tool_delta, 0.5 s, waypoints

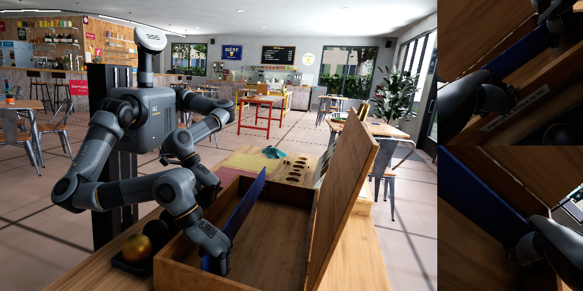R 12 452 547, -1 100 1, 93 2 -38, 0, tips 16 43 122, 24 52 125, 6 50 124, -13 55 121. L -21 410 779, 1 100 -3, -92 2 39, 0, tips 37 -66 98, 25 -44 66, 6 -40 64, -13 -37 59. Base. Camera 495, 1 26 97, 100 -6 0

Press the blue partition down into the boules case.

R499498487498499500500t505531482i498477488m500490494r500494498 L498500519497497499500t496507513i500501500m500501501r500500500 B500500500
